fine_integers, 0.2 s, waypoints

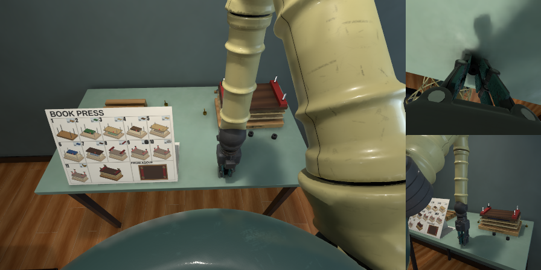R 465 -201 21, 0 0 -100, -19 -98 0, 20. Head -14 52. Camera 123 -19 722, 60 -15 -78, -25 -97 0
46538,-20082,2124,31233,-3015,-33,2016,-2513,9021

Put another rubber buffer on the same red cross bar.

47918,-20645,6891,31265,-2952,61,41,-2504,9020
